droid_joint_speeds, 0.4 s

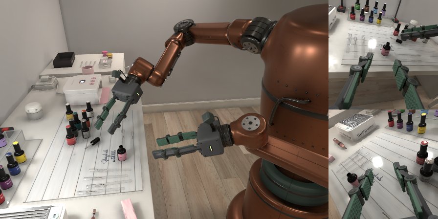R joints -33 78 17 120 41 -16 -144, 562 -562 78, 85 12 -51, 14 -99 0, 50. L joints 66 14 -79 100 -2 -39 65, 541 -332 76, 43 -84 -34, -89 -46 0, 50. Torso joints 259. Camera 1014 41 532, -70 -54 -48, -61 79 0

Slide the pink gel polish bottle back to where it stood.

[-0.06, 0.14, 0.10, 0.24, 0.08, -0.37, 0.13, 0.64, 0.18, 0.27, -0.01, 0.47, 0.33, -0.36, 0.00, 0.64, 0.005]
